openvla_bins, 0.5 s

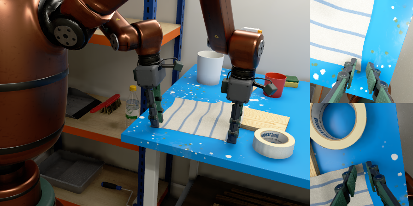R 230 90 1036, -4 90 44, -36 40 -85, 25. L 5 48 1098, 11 91 39, -35 40 -84, 25. Camera 522, 5 -91 -41

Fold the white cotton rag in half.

128 129 128 128 128 128 46 128 129 129 128 128 128 47
